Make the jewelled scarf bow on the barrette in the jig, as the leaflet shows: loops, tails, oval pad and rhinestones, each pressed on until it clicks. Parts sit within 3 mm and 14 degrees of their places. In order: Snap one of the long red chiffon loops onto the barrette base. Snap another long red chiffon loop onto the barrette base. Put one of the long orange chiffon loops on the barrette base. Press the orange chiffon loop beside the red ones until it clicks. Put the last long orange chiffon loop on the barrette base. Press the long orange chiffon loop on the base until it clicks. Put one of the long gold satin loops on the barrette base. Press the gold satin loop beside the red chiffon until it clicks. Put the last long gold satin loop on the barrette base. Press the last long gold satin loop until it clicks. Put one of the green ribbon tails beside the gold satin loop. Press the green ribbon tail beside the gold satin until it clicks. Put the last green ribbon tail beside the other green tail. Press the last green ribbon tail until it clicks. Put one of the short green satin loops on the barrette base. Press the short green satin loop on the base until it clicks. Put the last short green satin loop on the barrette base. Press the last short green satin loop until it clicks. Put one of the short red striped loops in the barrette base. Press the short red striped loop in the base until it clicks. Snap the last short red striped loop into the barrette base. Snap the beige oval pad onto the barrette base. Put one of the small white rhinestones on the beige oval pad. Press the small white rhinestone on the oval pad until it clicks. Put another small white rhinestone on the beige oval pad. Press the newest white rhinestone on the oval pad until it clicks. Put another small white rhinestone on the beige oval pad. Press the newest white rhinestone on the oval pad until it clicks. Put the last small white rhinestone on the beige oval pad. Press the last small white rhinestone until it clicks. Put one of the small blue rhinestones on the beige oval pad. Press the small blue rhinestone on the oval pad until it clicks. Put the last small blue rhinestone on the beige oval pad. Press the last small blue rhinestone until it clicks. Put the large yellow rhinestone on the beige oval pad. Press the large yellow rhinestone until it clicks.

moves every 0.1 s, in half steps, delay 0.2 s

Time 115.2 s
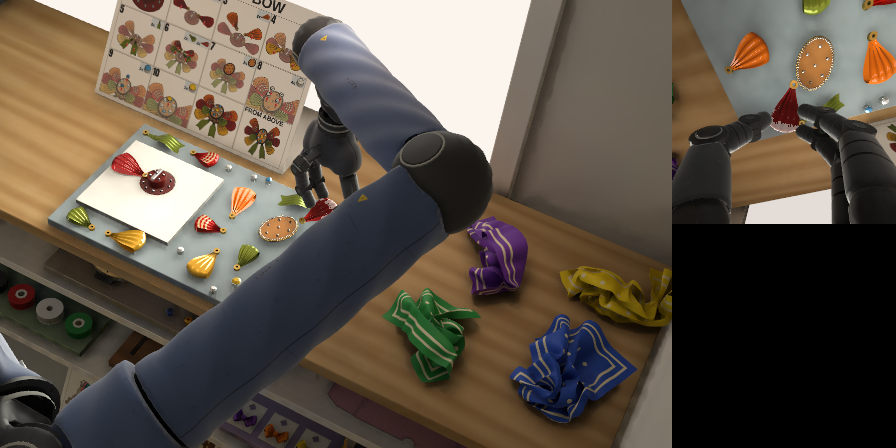C547 R526830582500600501438499578033t500472677i515527678m485528678e552713479

R430488507500538500500e467480526
R428492508500538500500
R426498508500538500500
R425502511500538500500
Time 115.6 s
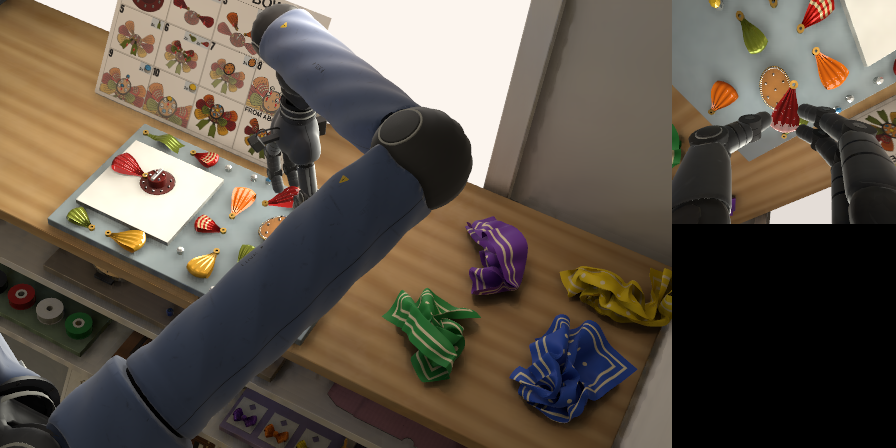C547 R511828584501600501463500593033t500472677i515527678m485528678e546710484

R427502512502536498500e467496534
R425502511502536498500e456478534
R422500509500538500500
R425498511500538500500e473510535
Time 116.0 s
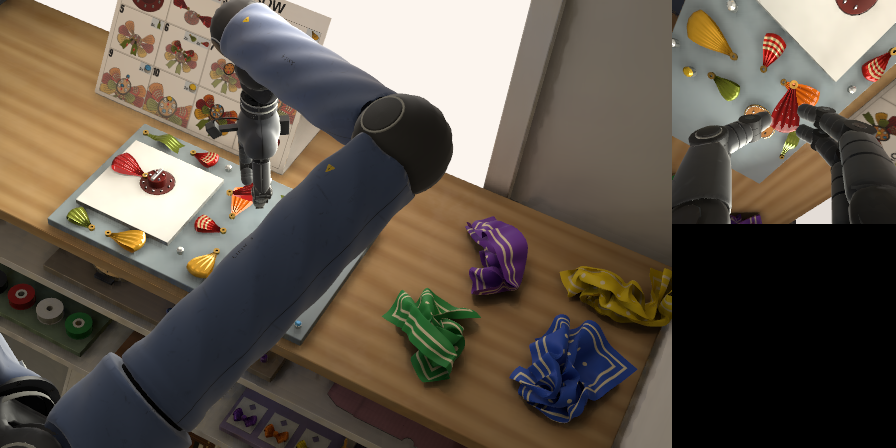C547 R495829586503600501490499600033t500472676i515527678m485528678e539709492

R427502512502536500500
R425502513502534500500
R429508512500530500500
R444516515500518500500
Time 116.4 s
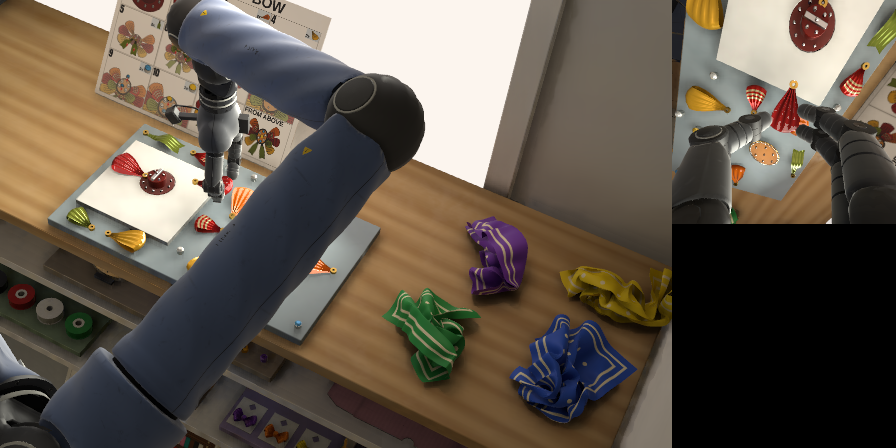C547 R480829588503600501518499598033t500472676i515527678m485528678e533712499

R460524513e476518528
R479522507
R492516500
hold
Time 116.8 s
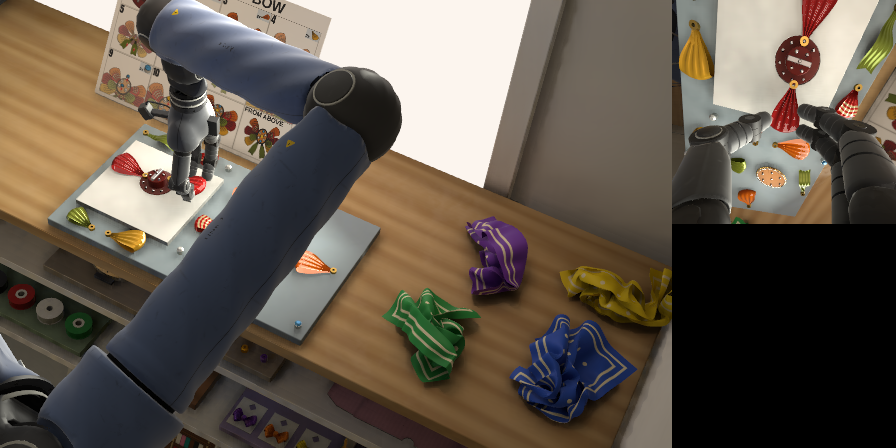C547 R471834591503600500525499597033t500472676i515527678m485528678e528715505

R500502498
hold
hold
hold
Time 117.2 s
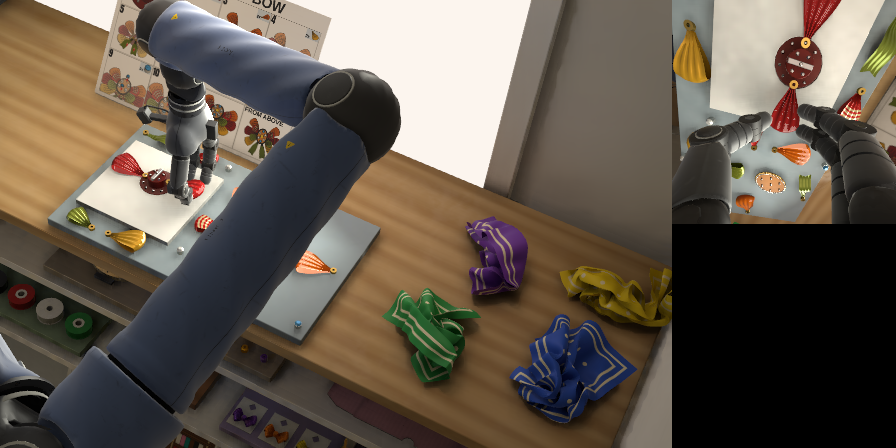C547 R471835591503600501525499597033t500472676i515527678m485528678e528716505

R498500498
hold
R498502498
hold
R498502498
R498502498
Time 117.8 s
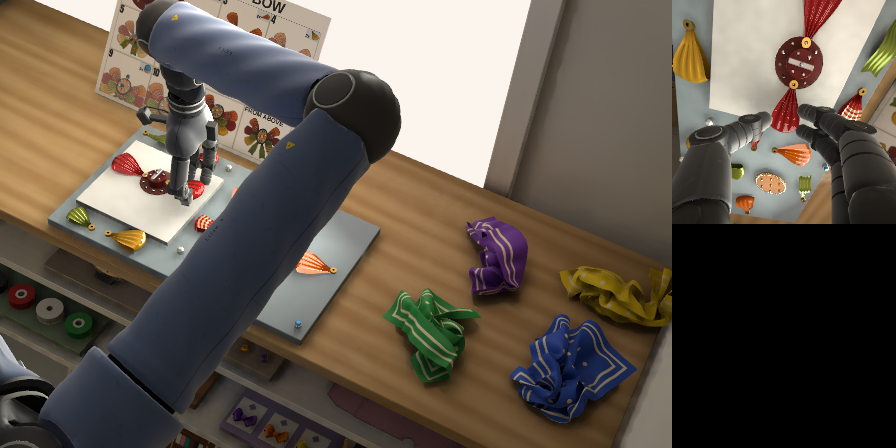C547 R471836591503600501525499597033t500472676i515527678m485528678e528716505

R498504498
hold
R496502501
R496502501
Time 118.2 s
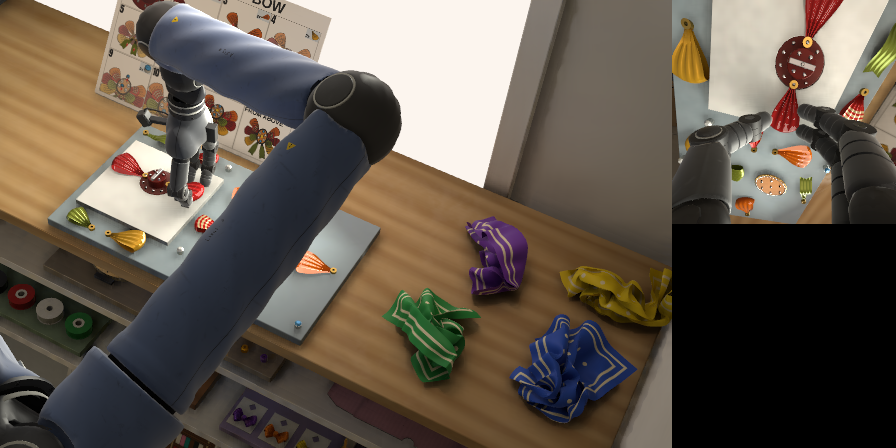C547 R471836590503600501525499597033t500472676i515527678m485528678e529717506

R498502498
hold
R498498500500500498500
R498498500
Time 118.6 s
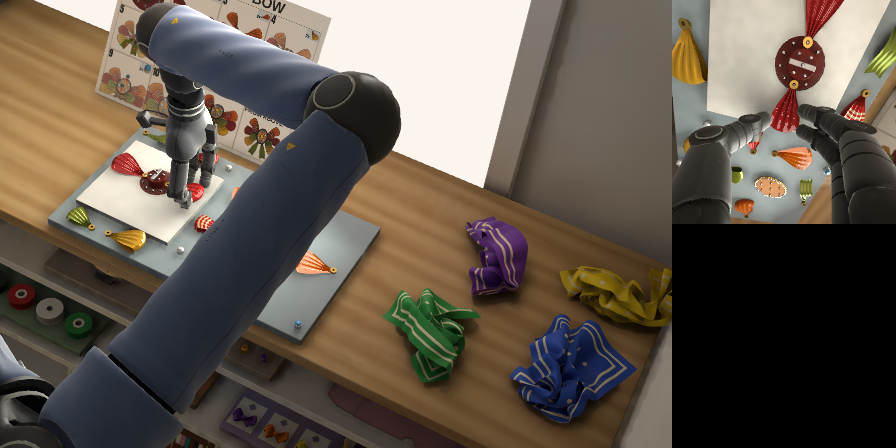C547 R471837591503600501525499597033t500472676i515527678m485528678e529718506

hold
hold
R498500498
R498502498
hold
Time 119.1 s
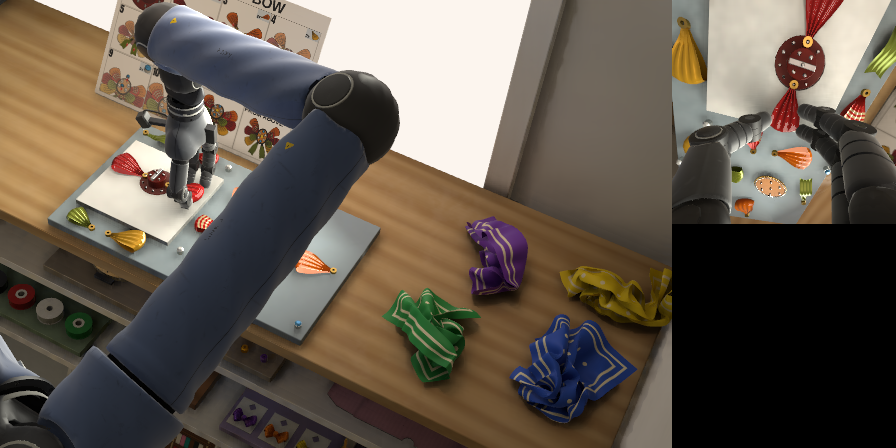C547 R471837591504600501525499597033t500472677i515527678m485528678e528717506

R498502500
R498502500
hold
hold
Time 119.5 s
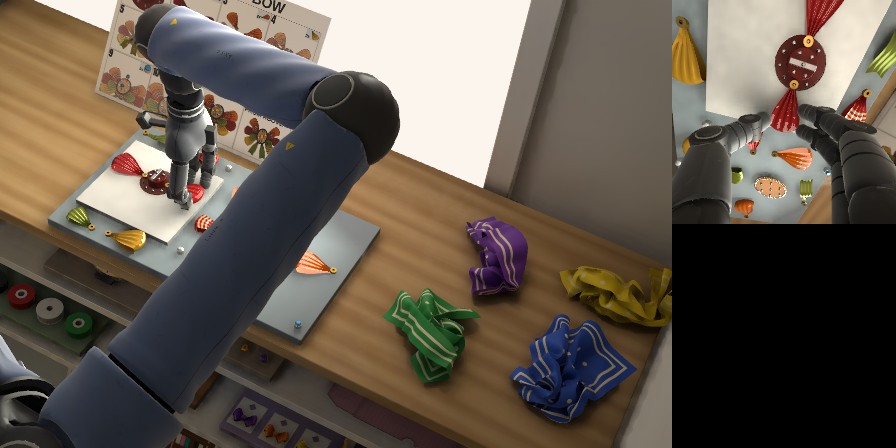C547 R471838591504600501525498597033t500472677i515527678m485528678e528718506

R498500498
hold
hold
R498498500
